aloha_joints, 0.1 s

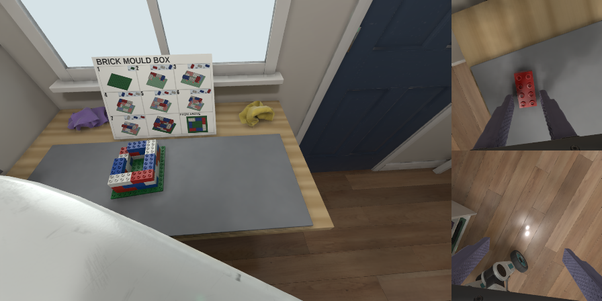R joints 88 108 -91 120 -91 87 -123, 271 -500 121, 0 0 -100, -71 -71 0, 128. L joints 71 132 -104 104 -83 60 74, 79 636 42, 0 0 -100, 96 27 0, 46. Torso joints 347. Base. Head 22 51. Camera 140 29 530, 58 24 -78, 38 -93 0
[1.242, 2.298, -1.816, 1.814, -1.457, 1.049, 1.297, 0.36, 1.531, 1.884, -1.582, 2.094, -1.586, 1.520, -2.148, 1.00, 0.347, 0.000, 0.000, 0.000, 0.385, 0.890]

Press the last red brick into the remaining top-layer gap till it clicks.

[1.248, 2.279, -1.858, 1.801, -1.469, 1.010, 1.301, 0.36, 1.531, 1.884, -1.583, 2.093, -1.586, 1.519, -2.148, 1.00, 0.347, 0.000, 0.000, 0.000, 0.383, 0.890]
